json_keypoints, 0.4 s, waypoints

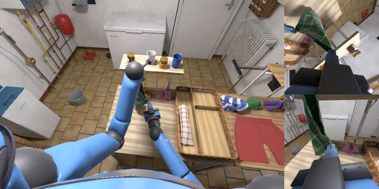R 537 3 213, 95 22 -21, 26 -95 17, 2. L 601 85 403, 63 6 -77, 60 60 54, 2. Base. Head 6 54. Camera 103 7 918, 58 6 -81, 10 -99 0
{"right": {"points": [422.8, -23.7, 238.8, 534.3, 13.0, 211.4, 539.9, -7.7, 215.2]}, "left": {"points": [525.2, 78.5, 495.2, 607.7, 91.9, 408.4, 594.7, 78.9, 396.7]}, "base": [0.0, 0.0, 0.000], "head": [0.100, 0.946]}

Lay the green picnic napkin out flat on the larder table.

{"right": {"points": [424.9, -36.9, 263.6, 527.4, 9.3, 220.6, 535.6, -8.2, 225.8]}, "left": {"points": [530.4, 130.1, 482.7, 606.9, 130.2, 389.6, 595.4, 115.3, 382.4]}, "base": [0.2, 0.4, 0.000]}
